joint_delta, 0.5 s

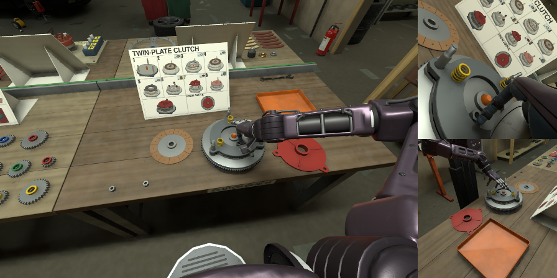R joints 98 65 -124 127 36 -53 69, 450 -221 954, 2 -10 -99, 98 22 0, 81, tips 13 -19 100, 16 42 105, 4 129 86, -14 117 87, -32 103 71. Torso joints 724. Base. Head -13 52. Camera 124 -20 1439, 60 -14 -79, -23 -97 0

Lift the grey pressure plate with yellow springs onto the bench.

R499510491477509567268500t500500500i500500500r499500500l500501499 B500500500
